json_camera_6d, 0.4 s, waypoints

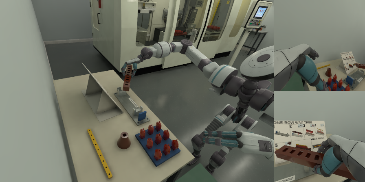R -75 -140 1221, -22 97 11, -97 -21 -9, 44, tips 22 25 153, 34 90 154, 9 89 154. L 323 185 566, -55 15 82, 83 21 52, 119, tips 21 14 152, 30 -130 154, 6 -130 154. Base. Camera 769, 9 -81 -58
{"right": {"position": [-0.075, -0.140, 1.221], "rotation": [0.068, 0.125, -0.990, -0.972, -0.214, -0.093], "gripper": 0.044, "thumb": [0.022, 0.025, 0.153], "index": [0.034, 0.090, 0.154], "middle": [0.009, 0.089, 0.154]}, "left": {"position": [0.323, 0.185, 0.566], "rotation": [0.093, -0.967, 0.239, 0.832, 0.207, 0.515], "gripper": 0.119, "thumb": [0.021, 0.014, 0.152], "index": [0.030, -0.130, 0.154], "middle": [0.006, -0.130, 0.154]}, "base": [0.000, 0.000, 0.000]}

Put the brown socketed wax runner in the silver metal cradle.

{"right": {"position": [-0.061, -0.023, 1.112], "rotation": [0.458, 0.089, -0.885, -0.889, 0.056, -0.454], "gripper": 0.029, "thumb": [0.027, 0.063, 0.141], "index": [0.031, 0.072, 0.150], "middle": [0.008, 0.071, 0.147]}, "left": {"position": [0.323, 0.185, 0.566], "rotation": [0.094, -0.967, 0.239, 0.831, 0.208, 0.516], "gripper": 0.119, "thumb": [0.021, 0.013, 0.152], "index": [0.030, -0.130, 0.154], "middle": [0.006, -0.130, 0.154]}, "base": [0.000, 0.000, 0.000]}
